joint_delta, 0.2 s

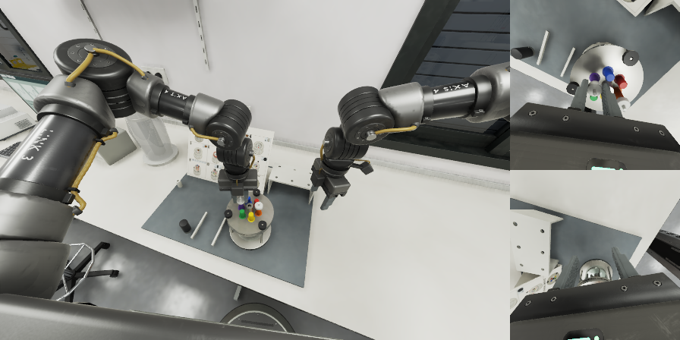R joints 114 22 -115 118 -66 13 76, 460 -161 240, 0 0 -100, -96 -29 0, 60. L joints 108 12 -111 114 -68 9 16, 450 90 207, 0 0 -100, 11 -99 0, 25. Torso joints 884. Base. Camera 129 8 682, 69 7 -72, 10 -99 0

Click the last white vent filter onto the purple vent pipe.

R501500500500500501500500 L503501502501497505501475 B500500500
